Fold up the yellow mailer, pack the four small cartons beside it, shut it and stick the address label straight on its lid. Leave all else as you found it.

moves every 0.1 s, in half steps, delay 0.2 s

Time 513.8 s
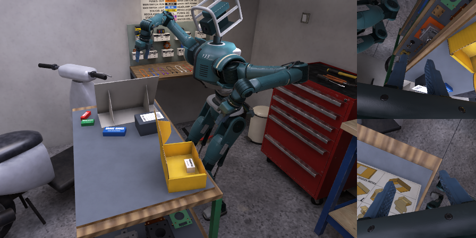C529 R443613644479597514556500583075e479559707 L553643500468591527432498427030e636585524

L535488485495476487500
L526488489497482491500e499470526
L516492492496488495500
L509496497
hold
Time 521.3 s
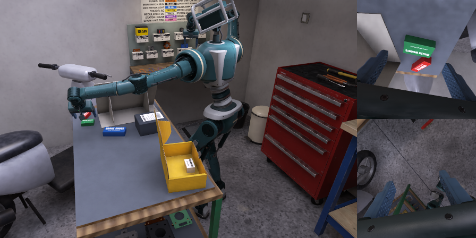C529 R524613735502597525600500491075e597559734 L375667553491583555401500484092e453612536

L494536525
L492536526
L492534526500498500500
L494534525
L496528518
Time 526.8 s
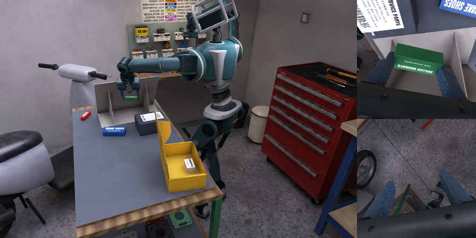C529 R524613735502597525600500491075e597559734 L444639556499593536400499500067e514578511

L532500523
L515500512500502500500
L503500503
hold
hold
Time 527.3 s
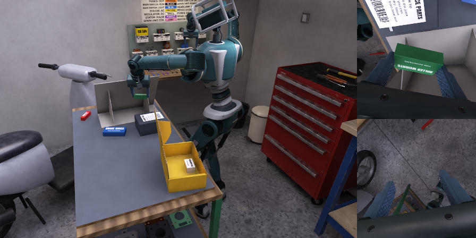C529 R524613735502597525600500491075e597559734 L452639561500594534400500501067e519576511

hold
B500500503
B500499509
B500498516
B501497522
B501497528
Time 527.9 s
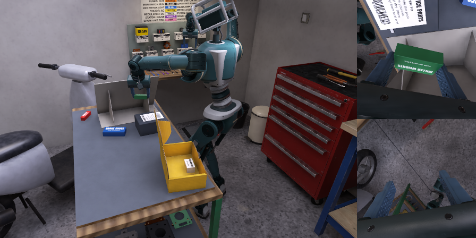C529 R521613734501597525600500494075e594559735 L453639559499594534400500499067e522576511

B501496534
B501495539
B501495545
B501494550
B502494555
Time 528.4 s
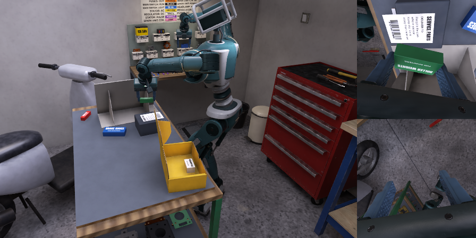C529 R507613730498597525600500508075e579559741 L464639547495594534401500485067e538576509

B502493560
B502493564
B502492568
B502492571
B502491575
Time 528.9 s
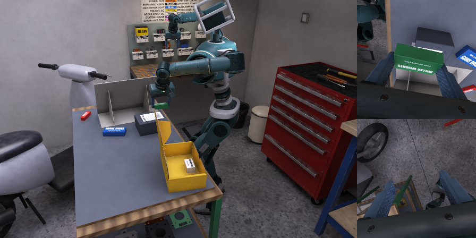C529 R484613718492597524595500531075e551559745 L485639530487594532407500462067e567576510

B502491577
B502491580
B503491581
B503490583
B503490583
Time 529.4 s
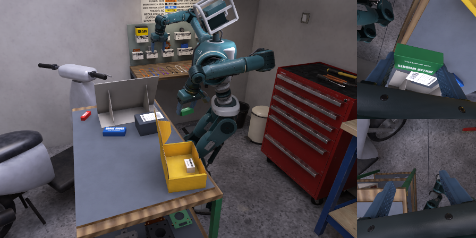C529 R460613695485597521582500558075e516559741 L517639516478594526423500436067e601576522

B502491583
B502491584
B502491583
B503490582
B503490580
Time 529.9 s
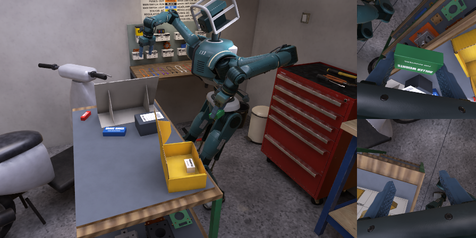C529 R443613664479597515559500581075e482559726 L554639512471594518447500415067e632576544

B502491578
B502492575
B502492572
B502492568
B502492565
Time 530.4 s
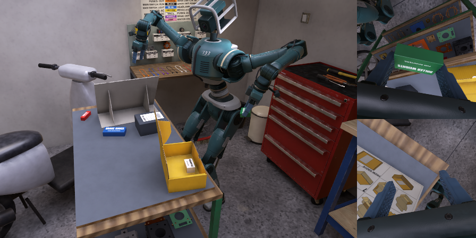C529 R437613632476597508533500594075e456559703 L587639520467594509474500403067e652576573

B502493560
B502494556
L500500500502500499500 B501494551
B501495545
B501495540
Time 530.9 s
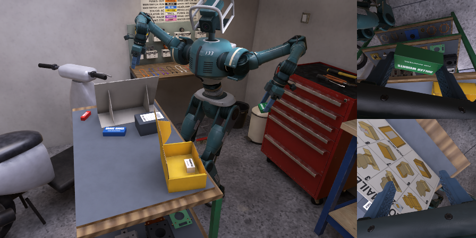C529 R438613607475597503511500599075e441559680 L611639532466594501497500400067e662576598

B501496535
B501497529
B501497523
B500498516
B500499510
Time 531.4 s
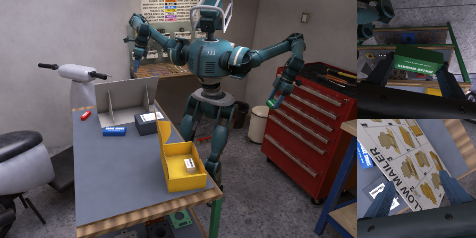C529 R442613594475597499498500600075e435559667 L622639541466594497509500400067e665576613

hold
hold
hold
hold
hold
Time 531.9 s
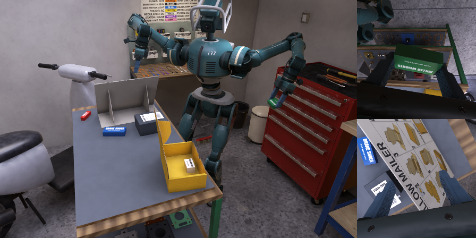C529 R442613592475597499496500600075e434559665 L624639542466594497511500401067e665576615

R494500502499508498500
R488500507499516496500
R479502512499522496500
R472500512499528496496
R471500513498532494500
R471502513498532494496e484524510
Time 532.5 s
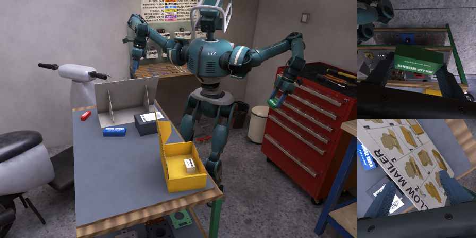C529 R439613594477597501510501600074e433561667 L624639542466594497511500401067e665576615

R469502513496530495500
R466502512496530495496
R466502512498532494500
R466502512498532494496
R464502511498530494500
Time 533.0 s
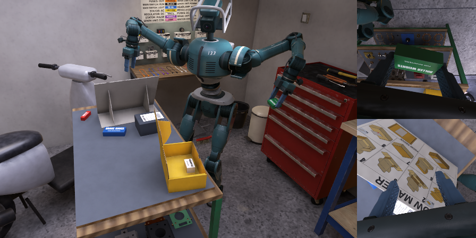C529 R430614597483599504539502592063e430566670 L624639542466594497511500401067e665576615

R462504512498530494496
R461504510499530496500
R461502510497530497496
R461502510496532495500
R459504511498532494500
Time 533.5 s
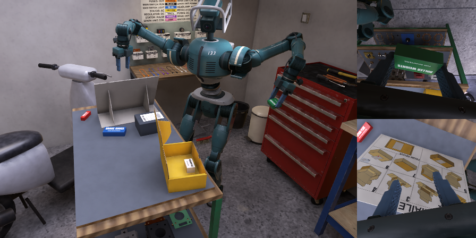C529 R420614600490599506564501577051e429569672 L624639542466594497511500401067e665576615

R458504509496530495500
R458504507494528496500
R456508507490528495500
R453516506485528495503
R451524505483526495500e488536519
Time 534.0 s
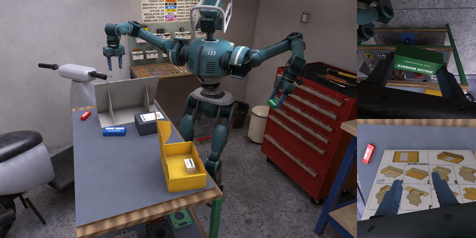C529 R408616603497600504584500555051e427572674 L624639542466594497511500401067e665576615

R450530503484526497496e485544518
R448536504484528497500
R446538505484528497500
R444542505484526497500
R444548503483526495500e493536509
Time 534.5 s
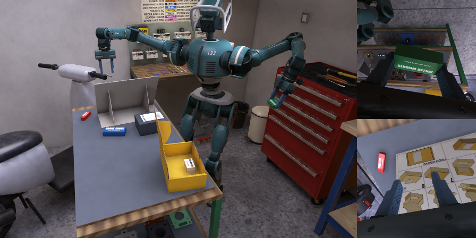C529 R395623604501599489595503530050e425582678 L624639542466594497511500401067e665576615

R444550503485526495500
R444550503486524497503
R446548503484524497500
R446548505486524497496
R456538503490518497500
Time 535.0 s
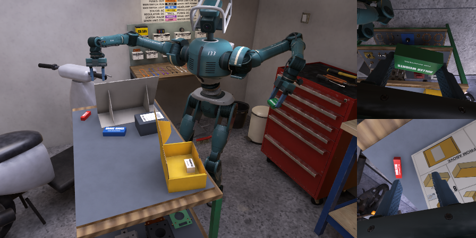C529 R379637605500597475600501506053e423590680 L624639542466594497511500401067e665576615

R472526499494512500500
R487512500496506501500
R496504501498502501500
hold
hold
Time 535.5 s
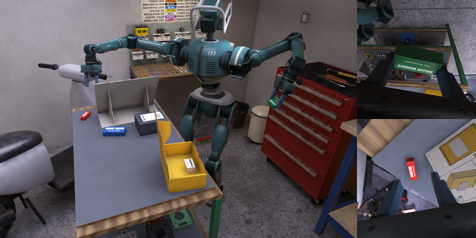C529 R371644606498595468600499493049e422592679 L624639542466594497511500401067e665576615

R497510491
R491522480498502501500
R485538469497504499500
R480546463496504499500
R482552462496504501500
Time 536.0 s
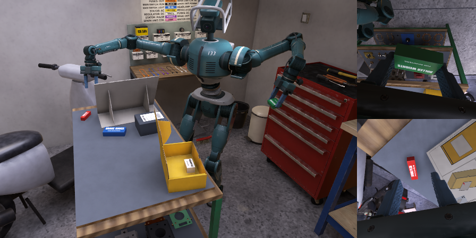C529 R369648603498594467600500492049e421593674 L624639542466594497511500401067e665576615

R484552463496506501496
R488554466496506501500
R490556467496504501496
R492558471496502501500
R492560473498502501500
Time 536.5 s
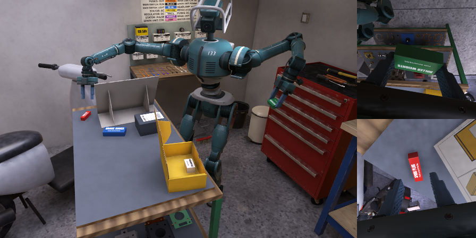C529 R365663593496593464599499488044e420599663 L624639542466594497511500401067e665576615

R495562474
R499558475
R500546481500500500503
R498532490
R500516494499500503496
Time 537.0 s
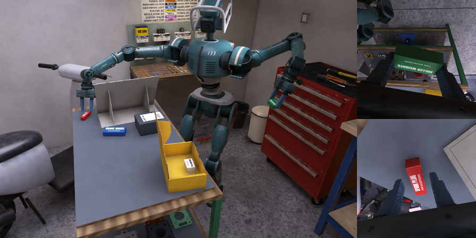C529 R364679585496593463599499487044e421608652 L624639542466594497511500401067e665576615

R499504498
R500498500500500500500
R500498500500500500496
R500500500
R499500503500500500496
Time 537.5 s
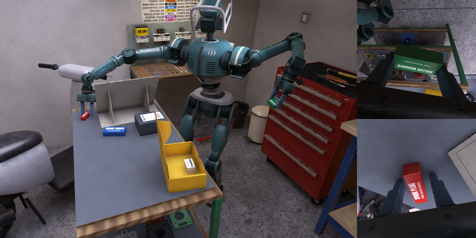C529 R364682584495593463599500487039e421609651 L624639542466594497511500401067e665576615

hold
R500500500500500500496
hold
R500500500500500500496
hold
